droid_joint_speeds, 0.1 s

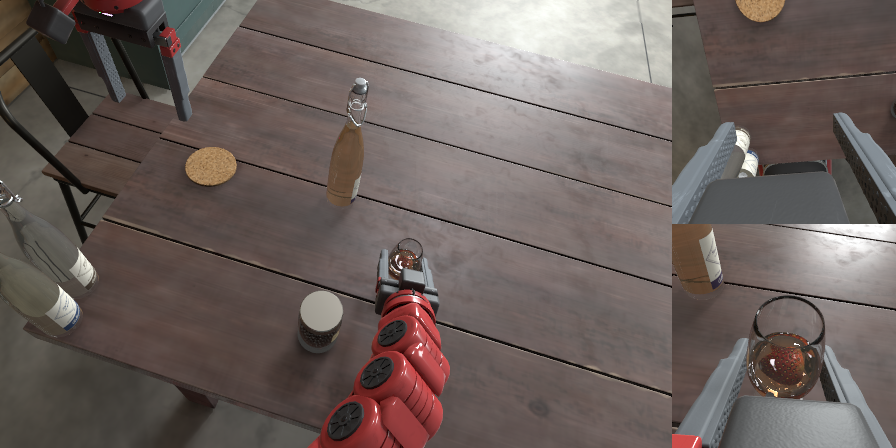R joints 29 6 6 20 48 -19 -44, 682 -373 83, 83 9 -54, 10 -100 -1, 53. L joints 18 32 -23 5 6 -38 30, 666 2 309, 0 0 -100, 0 -100 0, 80. Torso joints 731. Camera 311 -308 713, 54 8 -84, 28 -96 9

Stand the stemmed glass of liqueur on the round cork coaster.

[-0.02, -0.04, 0.00, 0.11, -0.13, -0.04, 0.25, 0.37, 0.01, 0.00, -0.01, 0.00, 0.00, 0.00, 0.00, 0.00, 0.000]
